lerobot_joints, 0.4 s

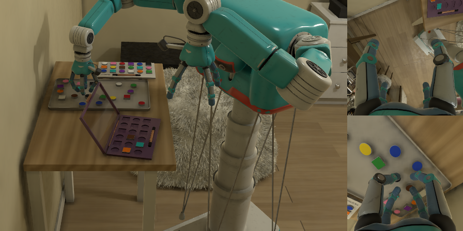R joints 61 72 -74 94 86 -72 66, 463 -400 55, 0 0 -100, 86 -51 0, 33, tips 0 -23 123, 23 0 123, 0 23 123, -23 0 123. L joints 86 59 -46 100 -76 115 -26, 431 242 359, 0 0 -100, 0 -100 0, 126, tips 0 73 123, 73 0 123, 0 -73 123, -73 0 123. Torso joints 454. Base. Camera 1069 1075 911, -49 -70 -52, -84 54 6
{"right_j1.pos": 60.9, "right_j2.pos": 71.8, "right_j3.pos": -73.8, "right_j4.pos": 94.1, "right_j5.pos": 86.5, "right_j6.pos": -72.1, "right_j7.pos": 66.2, "right_grip.pos": 26, "right_thumb_x.pos": 0.0, "right_thumb_y.pos": -23.0, "right_thumb_z.pos": 123.3, "right_index_x.pos": 23.1, "right_index_y.pos": 0.0, "right_index_z.pos": 123.1, "right_middle_x.pos": 0.0, "right_middle_y.pos": 23.1, "right_middle_z.pos": 123.1, "right_ring_x.pos": -23.1, "right_ring_y.pos": 0.0, "right_ring_z.pos": 122.9, "left_j1.pos": 86.0, "left_j2.pos": 59.4, "left_j3.pos": -46.1, "left_j4.pos": 100.4, "left_j5.pos": -76.2, "left_j6.pos": 115.3, "left_j7.pos": -26.0, "left_grip.pos": 100, "left_thumb_x.pos": 0.0, "left_thumb_y.pos": 72.7, "left_thumb_z.pos": 123.1, "left_index_x.pos": 72.8, "left_index_y.pos": 0.0, "left_index_z.pos": 123.1, "left_middle_x.pos": 0.0, "left_middle_y.pos": -72.8, "left_middle_z.pos": 123.1, "left_ring_x.pos": -72.8, "left_ring_y.pos": 0.0, "left_ring_z.pos": 123.1, "t1.pos": 453.5, "forward.pos": 0.0, "left.pos": 0.0, "turn_left.pos": 0.0}

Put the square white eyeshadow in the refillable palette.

{"right_j1.pos": 62.8, "right_j2.pos": 63.2, "right_j3.pos": -72.5, "right_j4.pos": 69.5, "right_j5.pos": 89.5, "right_j6.pos": -74.2, "right_j7.pos": 47.8, "right_grip.pos": 26, "right_thumb_x.pos": 0.0, "right_thumb_y.pos": -22.3, "right_thumb_z.pos": 123.4, "right_index_x.pos": 22.5, "right_index_y.pos": 0.0, "right_index_z.pos": 123.0, "right_middle_x.pos": 0.0, "right_middle_y.pos": 23.4, "right_middle_z.pos": 123.2, "right_ring_x.pos": -23.2, "right_ring_y.pos": 0.0, "right_ring_z.pos": 122.9, "left_j1.pos": 86.0, "left_j2.pos": 59.4, "left_j3.pos": -46.1, "left_j4.pos": 100.5, "left_j5.pos": -76.2, "left_j6.pos": 115.3, "left_j7.pos": -26.0, "left_grip.pos": 100, "left_thumb_x.pos": 0.0, "left_thumb_y.pos": 72.7, "left_thumb_z.pos": 123.1, "left_index_x.pos": 72.8, "left_index_y.pos": 0.0, "left_index_z.pos": 123.1, "left_middle_x.pos": 0.0, "left_middle_y.pos": -72.8, "left_middle_z.pos": 123.1, "left_ring_x.pos": -72.8, "left_ring_y.pos": 0.0, "left_ring_z.pos": 123.1, "t1.pos": 453.5, "forward.pos": 0.0, "left.pos": 0.0, "turn_left.pos": 0.0}
